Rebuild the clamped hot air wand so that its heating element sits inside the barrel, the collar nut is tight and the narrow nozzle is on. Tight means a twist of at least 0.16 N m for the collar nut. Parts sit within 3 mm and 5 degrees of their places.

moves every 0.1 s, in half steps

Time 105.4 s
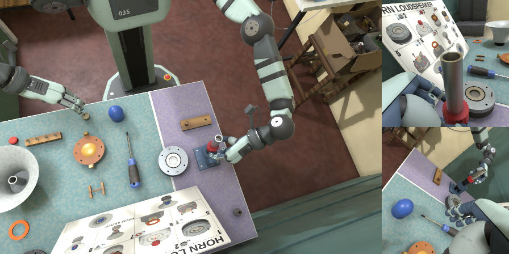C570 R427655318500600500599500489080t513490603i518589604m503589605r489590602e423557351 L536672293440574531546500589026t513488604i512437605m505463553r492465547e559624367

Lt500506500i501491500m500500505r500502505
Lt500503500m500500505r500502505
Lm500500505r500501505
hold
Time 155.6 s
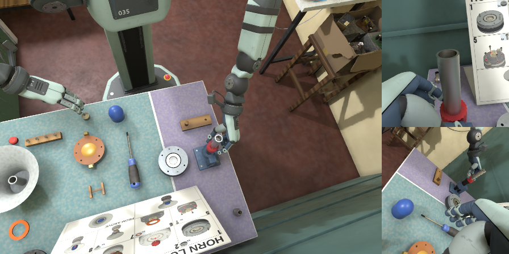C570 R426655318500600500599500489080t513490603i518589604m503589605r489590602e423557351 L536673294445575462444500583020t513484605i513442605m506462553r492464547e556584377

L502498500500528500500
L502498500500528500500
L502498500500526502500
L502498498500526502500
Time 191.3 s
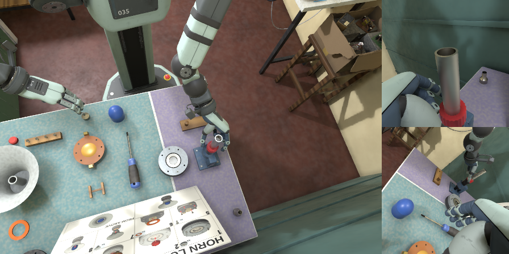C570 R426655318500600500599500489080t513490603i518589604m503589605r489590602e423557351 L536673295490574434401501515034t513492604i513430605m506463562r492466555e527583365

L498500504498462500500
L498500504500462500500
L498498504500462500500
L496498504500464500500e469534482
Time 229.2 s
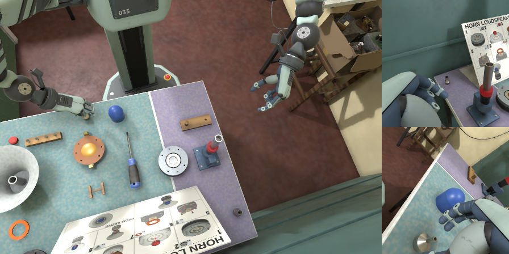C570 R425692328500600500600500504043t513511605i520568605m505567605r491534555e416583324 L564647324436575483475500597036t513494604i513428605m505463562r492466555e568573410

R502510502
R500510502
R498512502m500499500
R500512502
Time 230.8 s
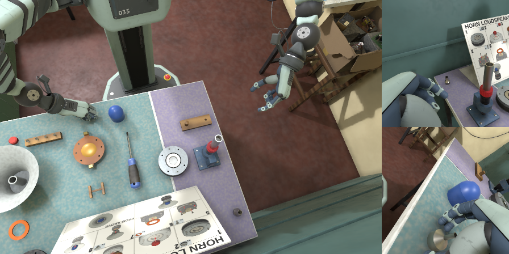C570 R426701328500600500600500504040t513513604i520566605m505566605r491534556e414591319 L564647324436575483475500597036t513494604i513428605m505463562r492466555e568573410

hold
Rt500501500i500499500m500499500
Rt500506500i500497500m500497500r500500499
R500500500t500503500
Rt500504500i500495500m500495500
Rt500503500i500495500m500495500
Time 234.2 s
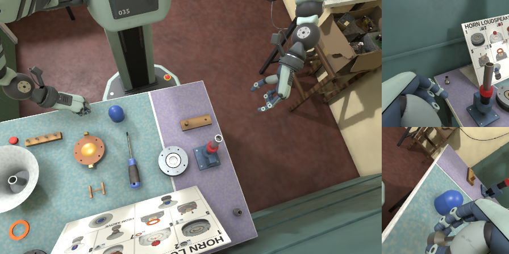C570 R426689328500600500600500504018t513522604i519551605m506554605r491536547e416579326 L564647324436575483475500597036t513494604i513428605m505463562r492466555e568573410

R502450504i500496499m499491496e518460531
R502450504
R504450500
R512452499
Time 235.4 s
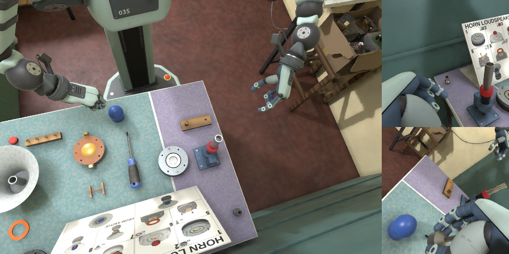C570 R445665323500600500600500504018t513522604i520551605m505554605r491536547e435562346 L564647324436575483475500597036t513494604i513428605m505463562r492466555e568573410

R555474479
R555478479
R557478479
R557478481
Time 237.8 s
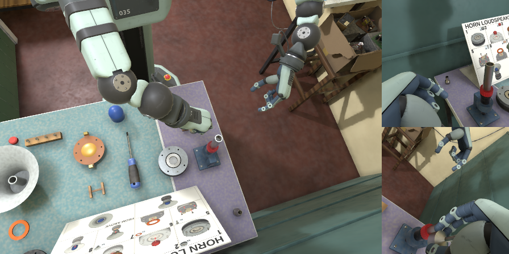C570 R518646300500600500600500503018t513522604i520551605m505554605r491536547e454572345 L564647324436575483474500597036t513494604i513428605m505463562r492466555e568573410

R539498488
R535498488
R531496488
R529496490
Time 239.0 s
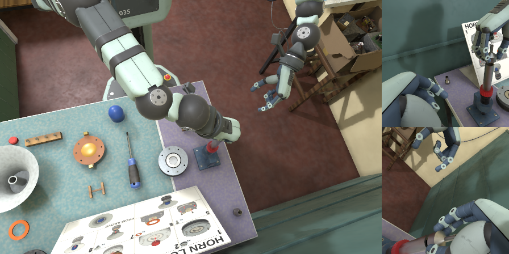C570 R535646295500600500600500503018t513522604i520551605m505554605r491536547e459585337 L564647324436575483475500597036t513494604i513428605m505463562r492466555e568573410

hold
hold
hold
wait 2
R494498504
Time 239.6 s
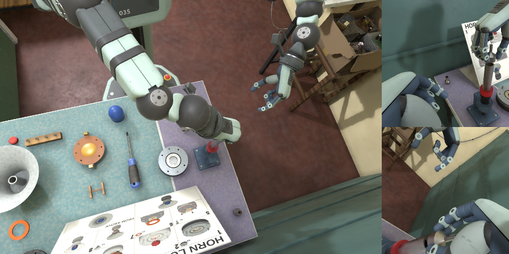C570 R535646295500600500600500503018t513522604i520551605m505554605r491536547e459586337 L564647324436575483475500597036t513494604i513428605m505463562r492466555e568573410

hold
hold
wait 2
R498500504
R498504504
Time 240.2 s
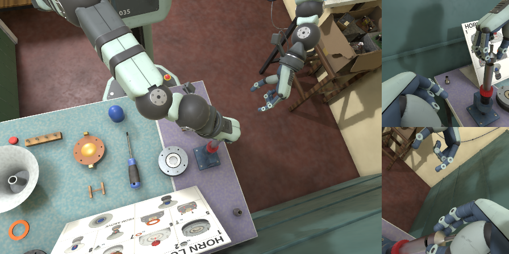C570 R535646295500600500600500503018t513522604i520551605m505554605r491536547e459585338 L564647324436575483475500597036t513494604i513428605m505463562r492466555e568573410

R498506504498500498500
R498506504
R498504504498500496500
R498502504
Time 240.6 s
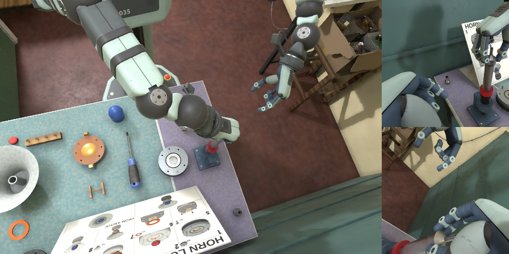C570 R535648296502600499600498503018t513522604i520551605m505554605r491536547e460585338 L564647324436575483475500597036t513494604i513428605m505463562r492466555e568573410

hold
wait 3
R498500502
R496502500
R496504500
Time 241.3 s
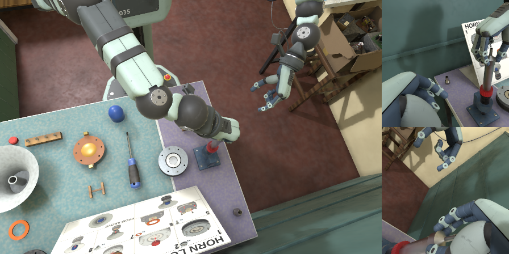C570 R535648296502600499600498503018t513522604i520551605m505554605r491536547e460585338 L564647324436575483475500597036t513494604i513428605m505463562r492466555e568573410

hold
R496502502
R496504502
R498504502
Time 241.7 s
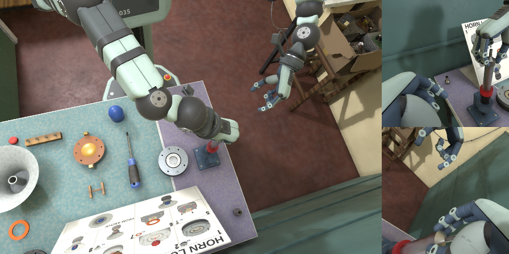C570 R535649295502600499600498503018t513522604i520551605m505554605r491536547e460585338 L564647324436575483475500597036t513494604i513428605m505463562r492466555e568573410

R498504502
R498504502
R496504502
R496506502t500514496m500489495
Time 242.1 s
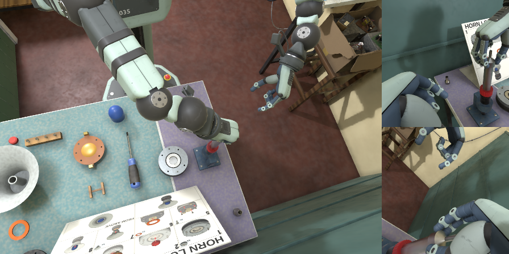C570 R535650295502600499600498503018t513522604i520551605m505554605r491536547e460586338 L564647324436575483475500597036t513494604i513428605m505463562r492466555e568573410

Rt501516496i499497499
R498506502t501518495i499496499m499488494
R498506502t501519494m499487494
R496508502i499496498
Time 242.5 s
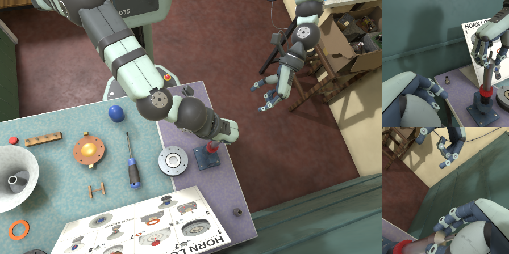C570 R535650296502600499600498503017t514522604i520551605m505554605r491536547e460586338 L564647324436575483475500597036t513494604i513428605m505463562r492466555e568573410

hold
R496506502
R496506504
R496508504
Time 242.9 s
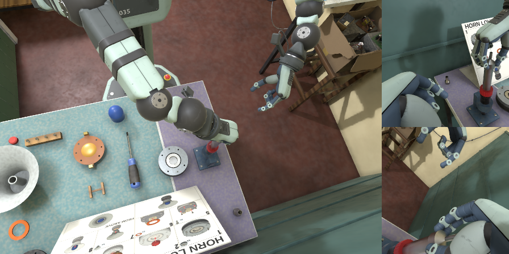C570 R535651296503600499600497503017t514522604i520551605m505554605r491536547e460586338 L564647324436575483475500597036t513494604i513428605m505463562r492466555e568573410

R498498500
R496498500
R496500502
hold
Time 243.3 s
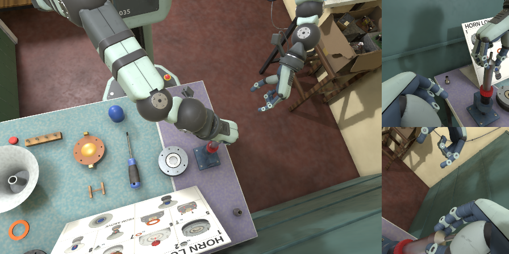C570 R535651295502600499600498503017t514522604i520551605m505554605r491536547e460586338 L564647324436575483475500597036t513494604i513428605m505463562r492466555e568573410

hold
hold
Rt499521493i499495499m499486493
Rt500523492i499494499m499485493
R496502502i499493498
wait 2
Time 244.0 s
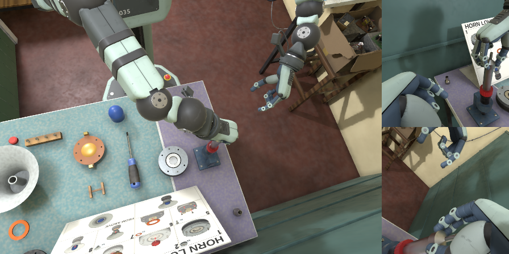C570 R535651296502600499600498503016t514523604i520550605m505554605r491536547e460586338 L564647324436575483475500597036t513494604i513428605m505463562r492466555e568573410

R496504502t500523491i499494498
R498506502
R498506502
R496508502
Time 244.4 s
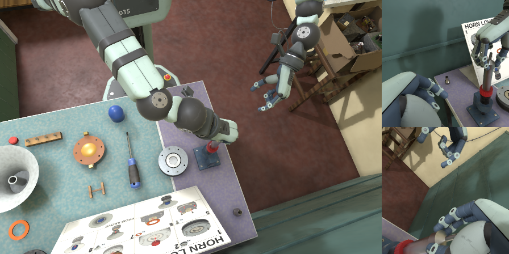C570 R535651296503600499600497503016t514523604i520550605m505554605r491536547e460586338 L564647324436575483475500597036t513494604i513428605m505463562r492466555e568573410

hold
hold
R496508500
hold
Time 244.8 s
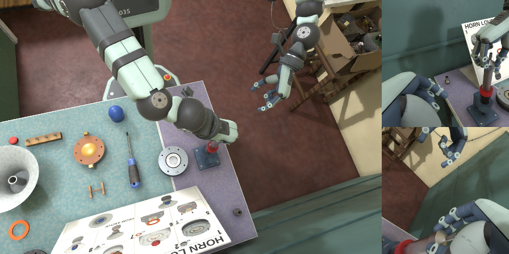C570 R535651296503600499600497503016t514523604i520550605m505554605r491536547e460586338 L564647324436575483475500597036t513494604i513428605m505463562r492466555e568573410

R496510502
hold
R496512502
hold
R496514502
Rt499522492m500484492
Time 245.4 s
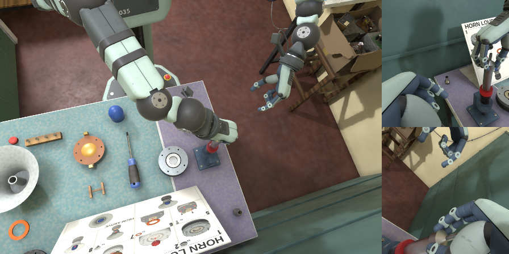C570 R535652296503600499600497503016t514523604i520550605m505554605r491536547e460586338 L564647324436575483475500597036t513494604i513428605m505463562r492466555e568573410

R496514502
hold
R496514502
hold
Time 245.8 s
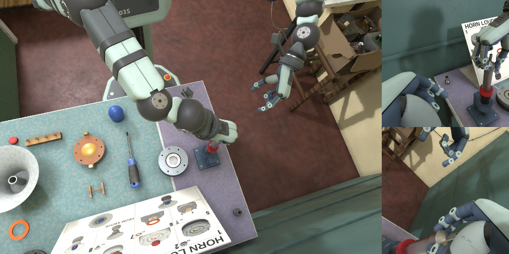C570 R535652296503600499600497503016t513523604i520550605m506554604r491536547e461586338 L564647324436575483475500597036t513494604i513428605m505463562r492466555e568573410

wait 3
R498506502
hold
R498504502
hold
R498502502
hold
R498500500
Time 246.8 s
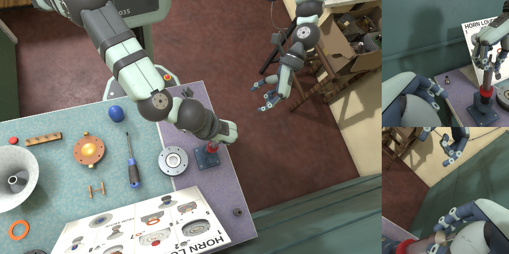C570 R535652296502600499600498503016t513523604i520550605m506554604r491536547e461586338 L564647324436575483475500597036t513494604i513428605m505463562r492466555e568573410

hold
hold
hold
Rt501523492i499495498
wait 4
R496498502
hold
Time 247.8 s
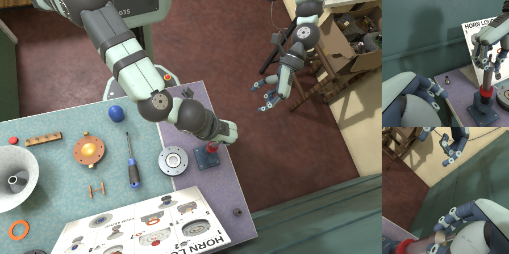C570 R535652296502600499600498503016t513523604i520550605m507554604r491536547e461586338 L564647324436575483475500597036t513494604i513428605m505463562r492466555e568573410

R496496502t502520493i499497499m498485493
Rt502516495i499499500m498487494r500501499
R498494502
hold
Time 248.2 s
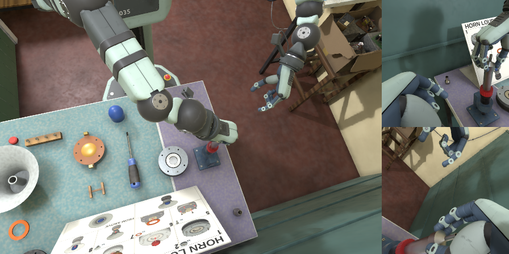C570 R535652296502600499600498503017t514523604i520551605m505554604r491537547e460586338 L564647324436575483475500597036t513494604i513428605m505463562r492466555e568573410

R496492500t500516495i500497499
Rt500518495i499495499
R496498502t500521493i499494498m499485493
Rt500523492i499493498
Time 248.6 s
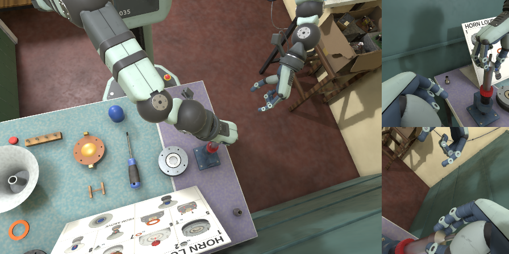C570 R535652295502600499600498503016t514523604i520551605m504554604r491537546e460586338 L564647324436575483475500597036t513494604i513428605m505463562r492466555e568573410

hold
Rm501485493
Rt499522492
hold
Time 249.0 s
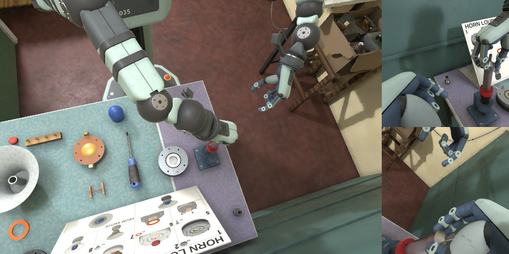C570 R535652295502600499600498503016t514523604i521550605m505554604r491537546e460586338 L564647324436575483475500597036t513494604i513428605m505463562r492466555e568573410

Rt499521493i498495498
Rt499511497i499497499m499492497
Rt501500500i500501500m499500500
hold
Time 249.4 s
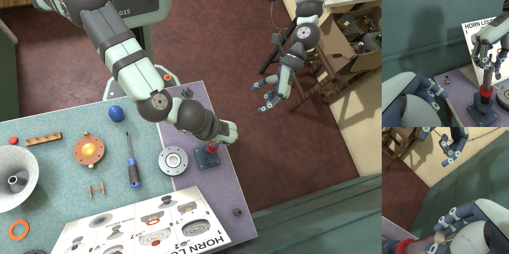C570 R535652295502600499600498503018t514522604i520551605m505555605r491537546e460586338 L564647324436575483475500597036t513494604i513428605m505463562r492466555e568573410

R496498502t501500500i500501500m500501500
Rt500500499i500501500
Rt500499500i500502500m500501500
Rt499495500i500506500m500505500r500500501
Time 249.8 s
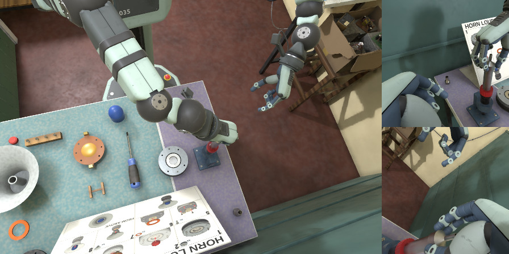C570 R535652295502600499600498503021t515521604i521553605m505557605r491537546e460586338 L564647324436575483475500597036t513494604i513428605m505463562r492466555e568573410

Rt498491500i500512500m501511500r500499504
Rt498489500i500514500m501512500
Rt499490500i499512500m500510500r500497506
Rt499495500m500505500r500498505
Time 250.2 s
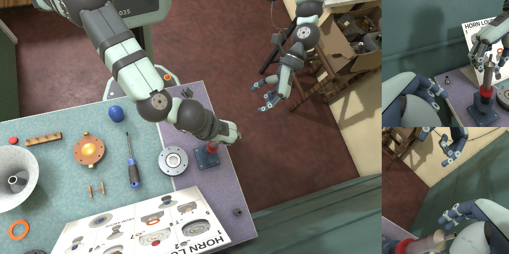C570 R535652295502600499600498503046t513510604i520567605m505569605r491535552e460586338 L564647324436575483475500597036t513494604i513428605m505463562r492466555e568573410

Rr500499504
Rr500500503
Ri500501500
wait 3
R498496502t500499500i500501500m500501500
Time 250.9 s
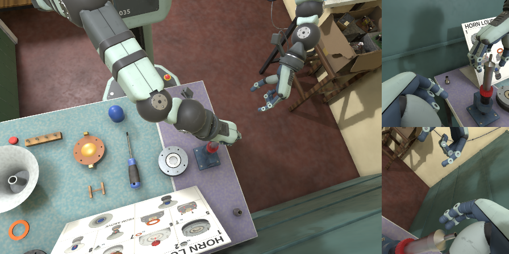C570 R535652295502600499600498503048t513509604i520570605m505570605r491534556e460586338 L564647324436575483475500597036t513494604i513428605m505463562r492466555e568573410

R498494502i500502500
R496490502t500498500m500502500
R496484502
R496478502t500498500i500502500m500502500
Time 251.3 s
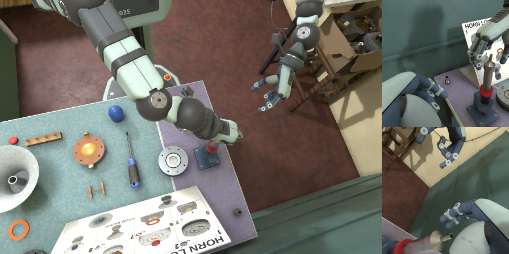C570 R535650295502600499600498503052t513507604i520571605m505572605r491534556e460586338 L564647324436575483475500597036t513494604i513428605m505463562r492466555e568573410

R496472502i500501500
R498468504t500498500i500502500m500502500
R498464504m500501500
R498460504t500498500i500502500m500502500
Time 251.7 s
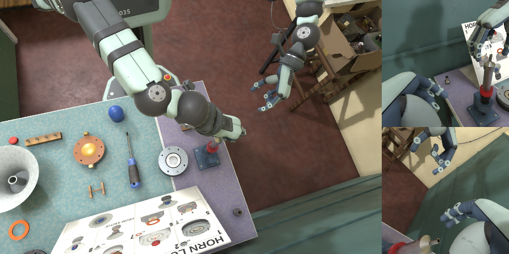C570 R535643296502600499600498503055t512506604i520573605m505573605r491534556e459584338 L564647324436575483475500597036t513494604i513428605m505463562r492466555e568573410

R496456502m500501500
R492454504t500498500i500502500m500502500
R486456505i500501500m500501500
R472468506500502500500t500497500i500502500m500502500
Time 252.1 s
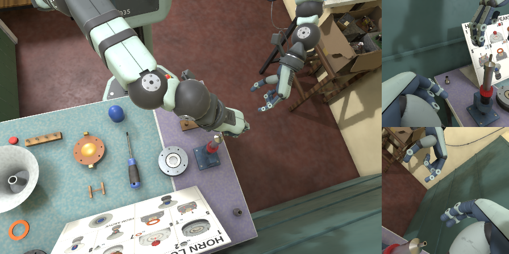C570 R534634296502600499600498503058t512504604i520575605m505575605r491534556e457581339 L564647324436575483475500597036t513494604i513428605m505463562r492466555e568573410

R455480507t500499500i500501500
R443490511500504500500t500497500i500503500m500503500
R439494514t500499500i500501500m500501500
R439494514500504502500t500497500i500502500m500502500
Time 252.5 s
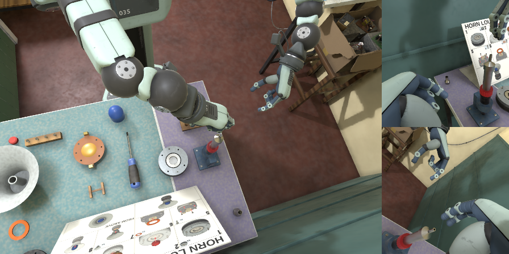C570 R522632298502600499600498501063t512502604i520577606m505577605r491534556e452572344 L564647324436575483475500597036t513494604i513428605m505463562r492466555e568573410

R441494515502504502500t500499500
R441494515502504500500t500497500i500503500m500503500
R439496512500504500500t500499500i500501500m500501500
R439496514500504502500t500498500i500502500m500502500
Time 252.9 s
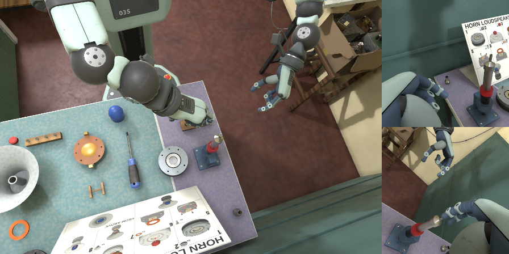C570 R510632300502600499600498497067t512499604i520579606m505579605r491534556e447565350 L564647324436575483475500597036t513494604i513428605m505463562r492466555e568573410

R439494514500504502500
R437494514500504500500t500498500i500503500m500503500
R437496514500504500500i500501500m500501500
R439498512502504502500t500498500i500502500m500502500
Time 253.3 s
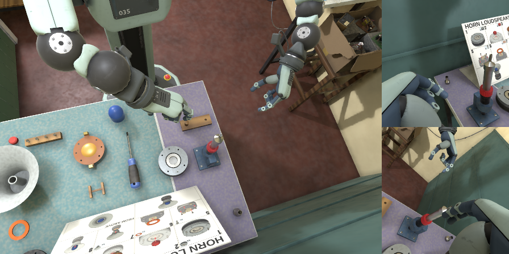C570 R498631303501600499600499494071t512497604i520581606m506581605r491534556e441559355 L564647324436575483475500597036t513494604i513428605m505463562r492466555e568573410

R439498510502504502500
R439496510500504500500t500498500i500502500m500502500
R439492510500504500500
R441492513500504502500t500498500i500502500m500502500
